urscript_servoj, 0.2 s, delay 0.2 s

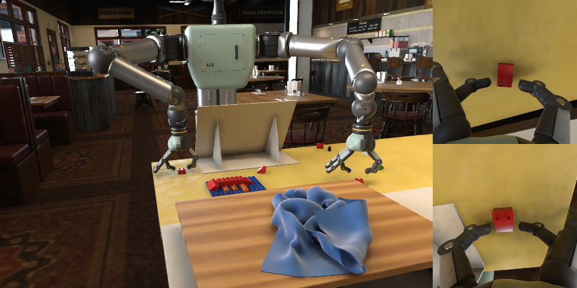R joints 85 44 -125 129 -60 -26 -102, 318 -208 12, 0 0 -100, 3 -100 0, 45, tips 0 -32 129, 23 102 129, 0 30 131, -23 101 131. L joints 84 51 -109 75 -67 2 2, 562 413 37, 0 0 -100, 40 92 0, 44, tips 0 31 129, 23 -103 129, 0 -30 131, -23 -100 131. Torso joints 740. Base. Camera 1564 -204 450, -96 11 -26, 12 99 -3
servoj([1.4877, 0.7716, -2.1882, 2.2560, -1.0520, -0.4620, -1.7876]) # right
rq_move(165) # right
set_thumb([0.000, -0.032, 0.129]) # right
set_index([0.023, 0.102, 0.129]) # right
set_middle([0.000, 0.030, 0.131]) # right
set_ring([-0.023, 0.101, 0.131]) # right
servoj([1.4689, 0.8895, -1.8962, 1.3070, -1.1612, 0.0433, 0.0289]) # left
rq_move(166) # left
set_thumb([0.000, 0.031, 0.129]) # left
set_index([0.023, -0.103, 0.129]) # left
set_middle([0.000, -0.030, 0.131]) # left
set_ring([-0.023, -0.100, 0.131]) # left
set_torso([0.740])
set_base([0.000, 0.000, 0.0000])

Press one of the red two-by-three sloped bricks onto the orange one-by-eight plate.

servoj([1.4759, 0.7688, -2.1902, 2.2458, -1.0427, -0.4708, -1.7969]) # right
set_thumb([0.000, -0.032, 0.130]) # right
set_middle([0.000, 0.031, 0.131]) # right
set_ring([-0.023, 0.103, 0.129]) # right
rq_move(165) # left
set_thumb([0.000, 0.031, 0.128]) # left
set_index([0.023, -0.102, 0.129]) # left
set_middle([0.000, -0.031, 0.131]) # left
set_ring([-0.023, -0.103, 0.128]) # left
set_base([0.000, 0.000, -0.0004])
